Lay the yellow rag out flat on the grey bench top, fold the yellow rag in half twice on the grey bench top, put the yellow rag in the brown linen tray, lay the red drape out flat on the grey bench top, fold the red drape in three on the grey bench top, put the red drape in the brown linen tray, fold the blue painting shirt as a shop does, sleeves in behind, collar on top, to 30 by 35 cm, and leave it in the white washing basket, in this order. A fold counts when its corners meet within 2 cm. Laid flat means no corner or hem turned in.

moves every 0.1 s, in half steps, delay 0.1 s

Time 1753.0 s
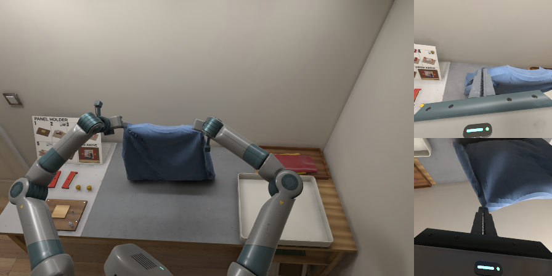C544 R498720490484569571405469509004e572693389 L403720494521569569595469502004e336713393

R506570470476496505500 L501572472476504497500
R506568467479496505500 L500574467479504497500
R504570466480496504500 L500574465479504497500
R501572463483498504500 L499572459481504497500
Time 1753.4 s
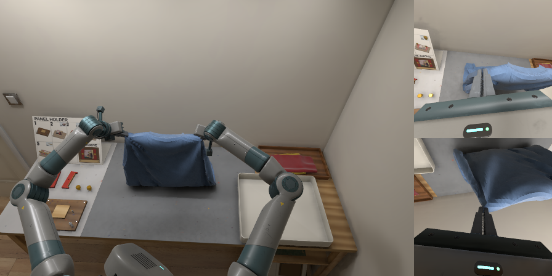C544 R498732486481577561406468511004e574698389 L403732490524577560595468504004e335717393

R499572459486498504500 L501570455484504497500
R499570456487498505500e518530495 L498568455487504496500
R501566452489498503500 L498566455489502498500
R502562450489498503500 L499562453490502496500
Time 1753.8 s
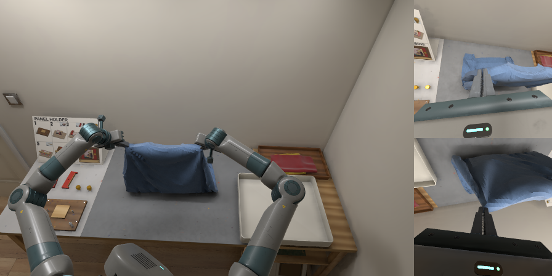C544 R498742481479580556407467512004e576702388 L402743484526580553594466505004e332721391

R500560449490498505500 L501562452491502498500
R499560450492498503500 L500560449491502498500
R496562451492498503500 L500558446491502498500
R498560449492496503500 L500556446491502498500
